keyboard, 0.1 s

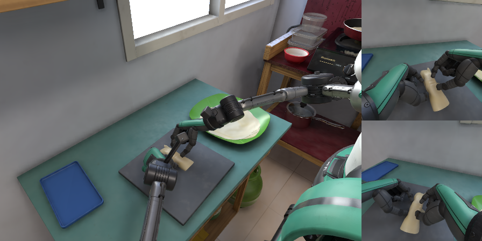R -5 567 518, -35 84 -42, -74 2 67, 11, tips 15 29 124, 16 66 125, 6 43 72, -10 41 64, -21 39 58. L -35 583 486, 42 79 45, 75 -1 -66, 17, tips 15 -25 124, 15 -69 126, 6 -44 74, -10 -40 66, -21 -39 60. Base. Camera 611, 0 65 76, 100 0 0

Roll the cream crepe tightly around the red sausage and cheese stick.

R> w1
